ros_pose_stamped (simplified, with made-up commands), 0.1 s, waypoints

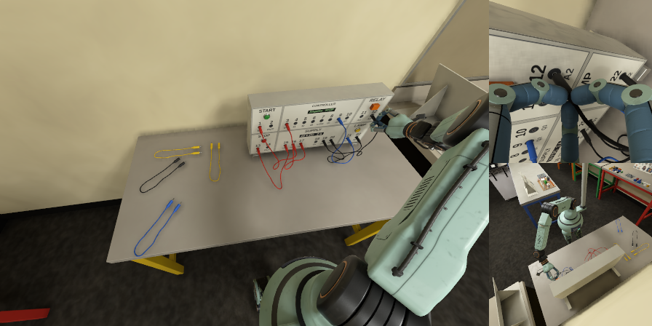R 573 -474 202, 86 7 -50, -50 15 -85, 6, tips 0 -12 133, 9 4 134, -10 5 134. Base. Head -9 54. Camera 40 199 762, 58 -9 -81, -15 -99 0
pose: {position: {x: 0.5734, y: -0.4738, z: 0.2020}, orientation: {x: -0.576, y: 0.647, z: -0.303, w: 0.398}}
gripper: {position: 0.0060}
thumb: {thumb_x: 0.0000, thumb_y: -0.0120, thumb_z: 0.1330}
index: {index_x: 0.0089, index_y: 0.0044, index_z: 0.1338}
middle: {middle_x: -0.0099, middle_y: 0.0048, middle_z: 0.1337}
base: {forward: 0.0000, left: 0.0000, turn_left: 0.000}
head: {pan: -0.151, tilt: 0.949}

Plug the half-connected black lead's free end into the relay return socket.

pose: {position: {x: 0.5837, y: -0.4745, z: 0.2046}, orientation: {x: -0.576, y: 0.645, z: -0.303, w: 0.399}}
gripper: {position: 0.0000}
thumb: {thumb_x: 0.0000, thumb_y: -0.0058, thumb_z: 0.1295}
index: {index_x: 0.0018, index_y: 0.0006, index_z: 0.1279}
middle: {middle_x: -0.0018, middle_y: 0.0011, middle_z: 0.1279}
base: {forward: -0.0001, left: 0.0003, turn_left: 0.000}
head: {pan: -0.148, tilt: 0.948}
